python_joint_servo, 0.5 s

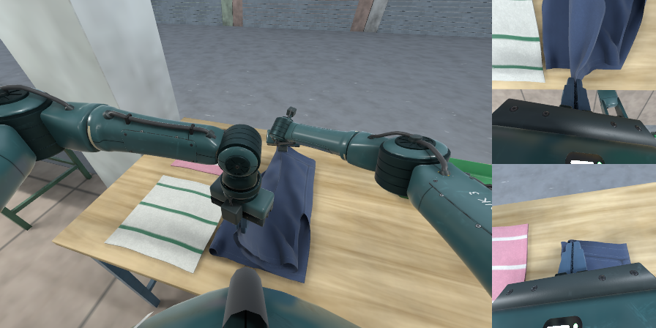R joints 79 11 -100 49 -135 56 70, 728 -149 894, 67 -22 -71, -22 -97 9, 2. L joints 94 18 -98 114 91 -82 67, 341 8 956, 0 0 -100, -48 -88 0, 3. Torso joints 409. Base. Head 0 42. Camera 113 0 1344, 74 0 -67, 0 -100 0
right.servo_j([1.387, 0.194, -1.747, 0.854, -2.359, 0.969, 1.220])
right.gripper.move(0.002)
left.servo_j([1.643, 0.314, -1.707, 1.987, 1.589, -1.438, 1.163])
left.gripper.move(0.003)
torso.move(0.409)
base.move(0.000, 0.000, 0.000)
head.move(-0.001, 0.734)

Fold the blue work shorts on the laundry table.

right.servo_j([1.367, 0.193, -1.712, 0.841, -2.373, 0.953, 1.339])
right.gripper.move(0.003)
left.servo_j([1.620, 0.353, -1.715, 2.000, 1.567, -1.409, 1.168])
left.gripper.move(0.005)
